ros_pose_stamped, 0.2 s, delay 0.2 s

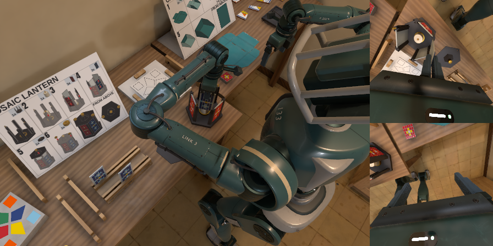R 342 -293 233, 0 0 -100, 0 -100 0, 110. L 383 33 214, 0 0 -100, -58 81 0, 5. Base. Camera 18 544 1039, 34 -38 -86, -67 -74 6
right_pose: {position: {x: 0.3424, y: -0.2926, z: 0.2328}, orientation: {x: -1.000, y: 0.000, z: 0.000, w: 0.000}}
right_gripper: {position: 0.1100}
left_pose: {position: {x: 0.3833, y: 0.0331, z: 0.2136}, orientation: {x: 0.305, y: -0.952, z: 0.000, w: 0.001}}
left_gripper: {position: 0.0047}
base: {forward: 0.0000, left: 0.0000, turn_left: 0.000}

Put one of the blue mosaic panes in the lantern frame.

right_pose: {position: {x: 0.3425, y: -0.2927, z: 0.2327}, orientation: {x: -1.000, y: 0.000, z: 0.000, w: 0.000}}
left_pose: {position: {x: 0.3827, y: 0.0324, z: 0.2039}, orientation: {x: 0.304, y: -0.953, z: 0.002, w: 0.001}}
left_gripper: {position: 0.0000}
base: {forward: -0.0001, left: 0.0000, turn_left: 0.000}
